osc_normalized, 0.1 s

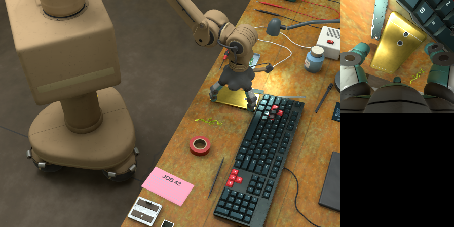R 451 -540 37, 0 0 -100, -65 -76 0, 116, tips 0 -68 120, 59 34 120, -59 34 119. Camera -65 -1401 1080, 21 62 -75, 94 -35 -2

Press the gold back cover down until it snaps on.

[-0.007, -0.002, 0.002, 0.000, 0.000, 0.000, -0.76, 0.000, 0.000, 0.000, 0.000, 0.000, 0.000, 0.000, 0.000, 0.000]
